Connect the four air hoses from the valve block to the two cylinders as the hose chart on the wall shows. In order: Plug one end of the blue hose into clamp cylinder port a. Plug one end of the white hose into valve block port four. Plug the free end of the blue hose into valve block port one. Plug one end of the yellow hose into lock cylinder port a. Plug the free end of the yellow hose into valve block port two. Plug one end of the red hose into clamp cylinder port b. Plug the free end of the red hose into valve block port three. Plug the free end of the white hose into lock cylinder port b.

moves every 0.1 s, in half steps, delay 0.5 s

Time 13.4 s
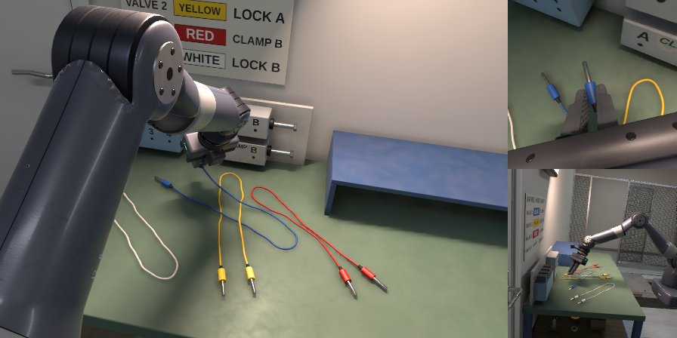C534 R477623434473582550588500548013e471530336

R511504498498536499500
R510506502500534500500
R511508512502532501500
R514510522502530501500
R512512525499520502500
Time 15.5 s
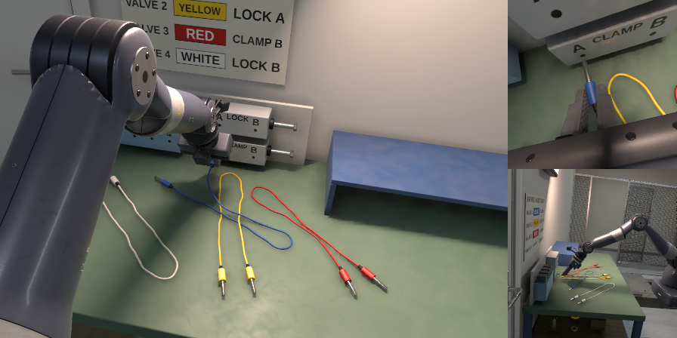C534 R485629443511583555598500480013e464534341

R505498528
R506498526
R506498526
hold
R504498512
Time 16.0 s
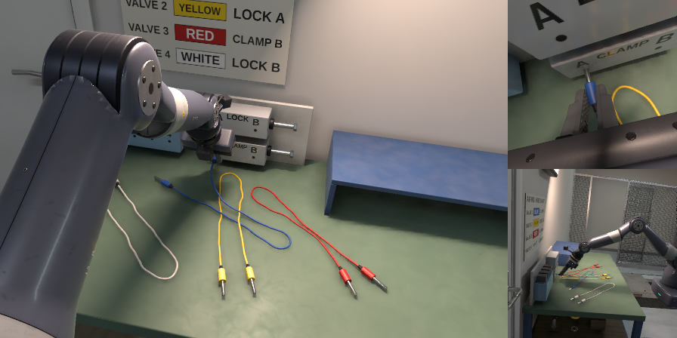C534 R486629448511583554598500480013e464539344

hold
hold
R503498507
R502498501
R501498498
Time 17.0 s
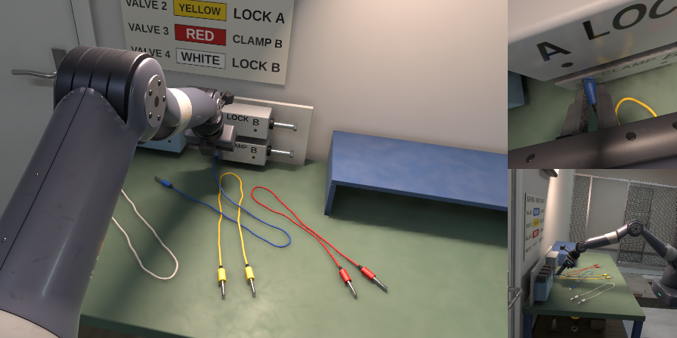C534 R486629452511583554598500480013e465543346

hold
hold
hold
hold
R500492493
R496480485
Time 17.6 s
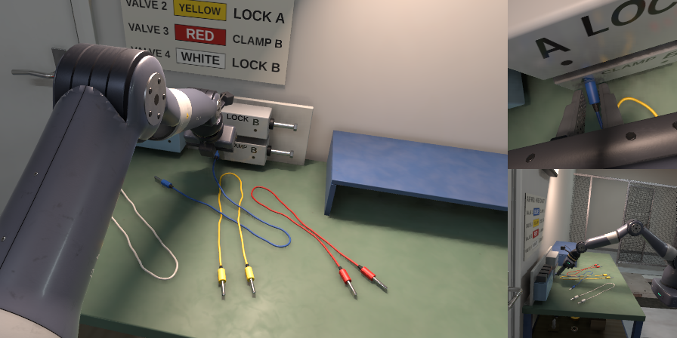C534 R486629452511583555598500480024e465542346

R485466472501496498500
R470454459501488498500
R450456453500478500500
R433468453500468500500
R423482456500464500500
R420492461500462500500
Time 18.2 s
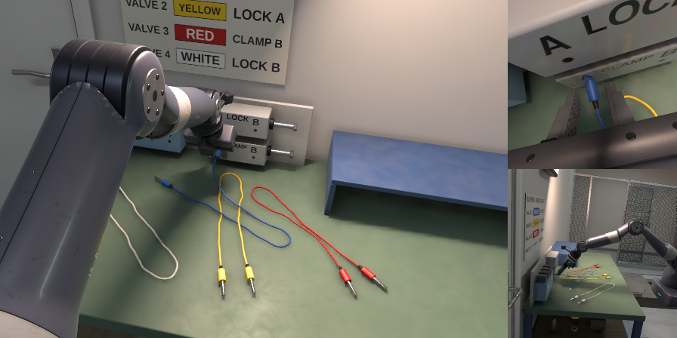C534 R486627451511583555598501480035e465540344

R420500464500462500500
R422504465500462500500
R422506465502460501500
R422510465502460501500
R421514466500462500500
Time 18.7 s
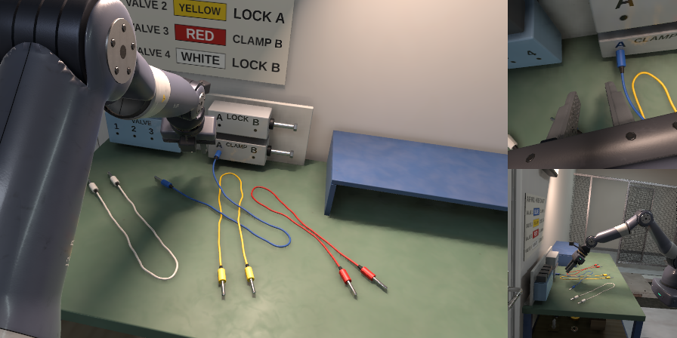C534 R471618439499582557600500502035e460526335

R425518472500464500500
R430524478502468501500
R442530489502474501500
R457530499500482500500
R469530505500490500500
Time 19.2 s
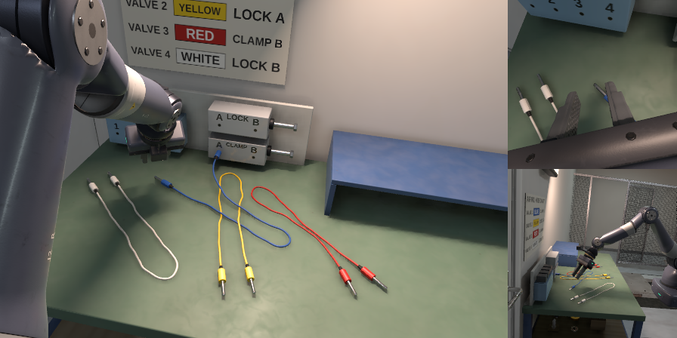C534 R449620430478582553593500538035e456521331

R480524508
R489516505500498500500
R496506502
hold
hold
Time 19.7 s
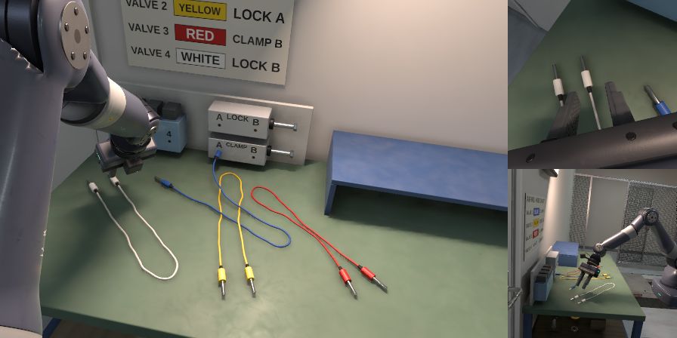C534 R432627426465582546580500561035e451524335

hold
hold
hold
R502498497
hold
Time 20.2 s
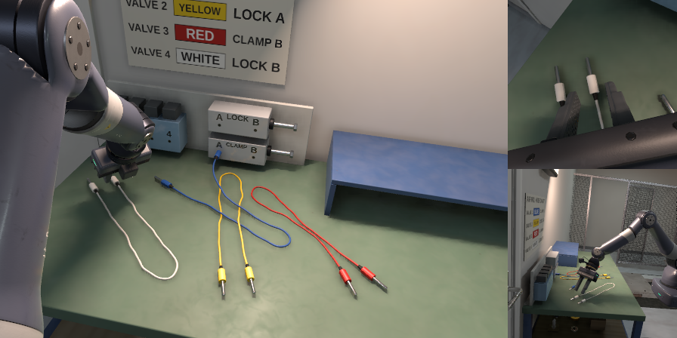C534 R429631428464582545578500562035e450528337

hold
hold
R499508502500502500492
R495518507499504502500
R491522509
R490520510500502500500
R493516507
R497510505
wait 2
R500498497502500501474
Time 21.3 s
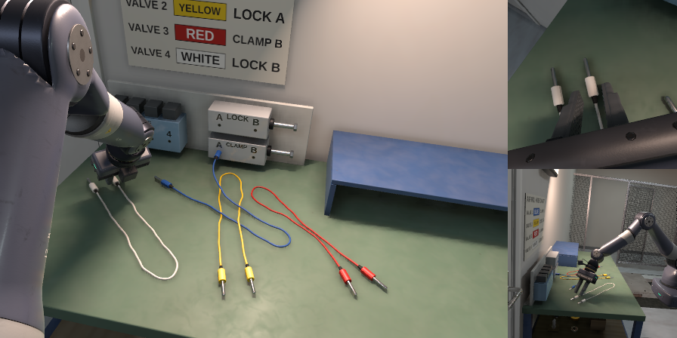C534 R428634429465582545579500561027e449530339

hold
R502498497500500500500
hold
hold
hold
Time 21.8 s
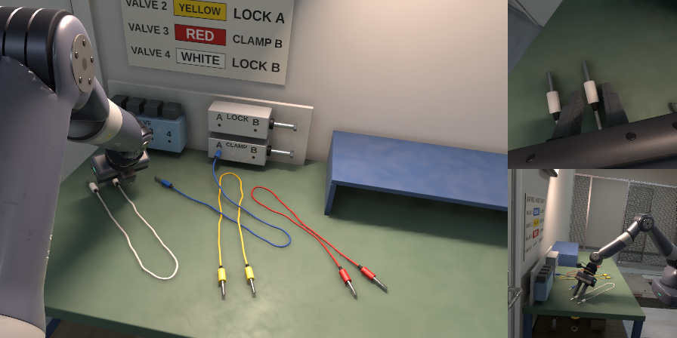C534 R427637431465582546580500561027e448533341

R500496497
R501486498
R504474498
R511458498
R518450498
R522454501
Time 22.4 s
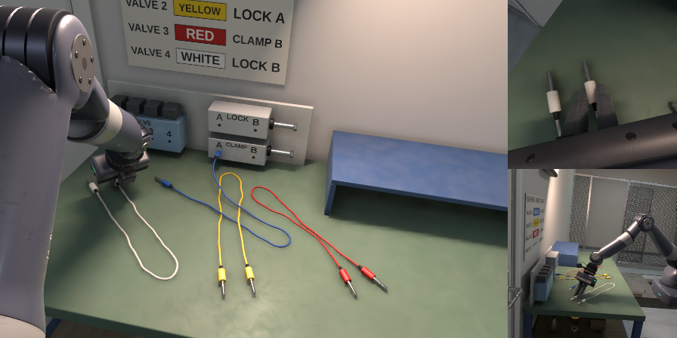C534 R427637431465582546580500560012e448533341

R520468499
R513480499
R508488499
hold
hold
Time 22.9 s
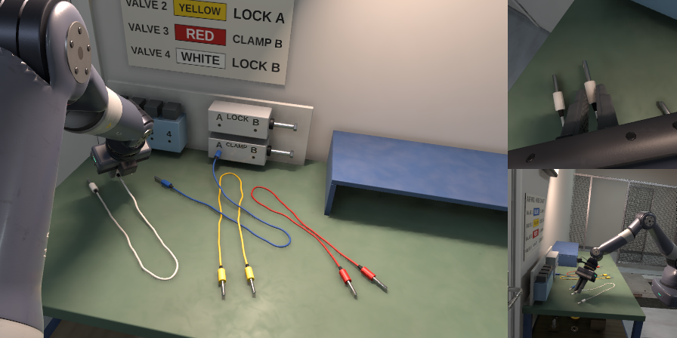C534 R429629431465582546580500561012e449528338

hold
hold
R503496500500506500500
R509494501500512500500
R517490504502520501500
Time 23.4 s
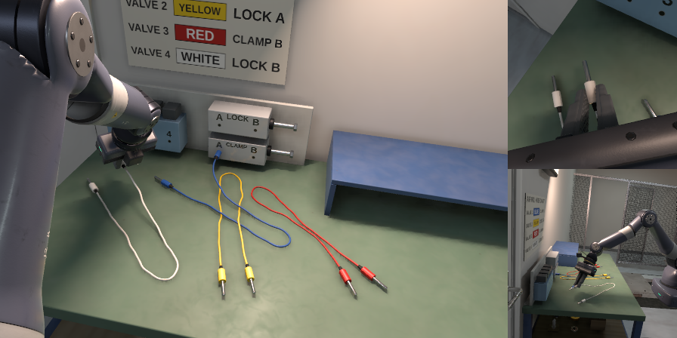C534 R432625431465582546580500560012e451526336

R523488506502530501500
R526488508500536500500
R528488510500538500500
R529490508500538500500
R529492508500538500500
R528496510502538501500
R528498510502538501500
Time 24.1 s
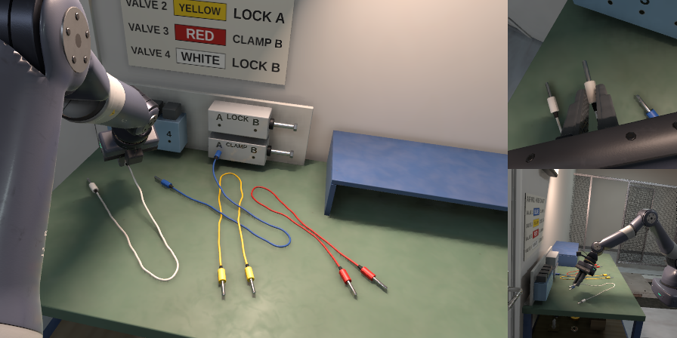C534 R435623433472581551588501548012e451525335

R528504512500538500500
R528508515500538500500
R527512524500532500500
R524512529500524500500
R519512533500516500500
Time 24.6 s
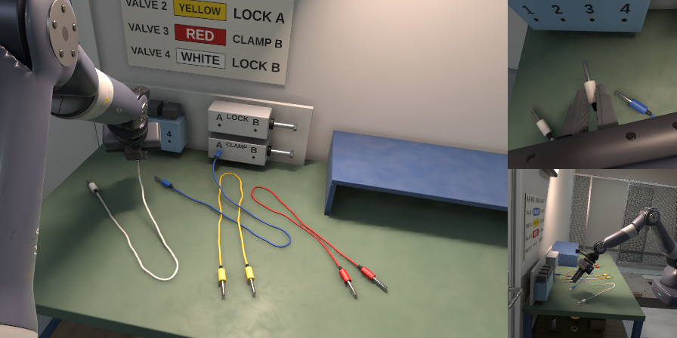C534 R443622436491581557599500515012e449524334

R513510531502510501500
R508508520
R505502511
R502498504
hold
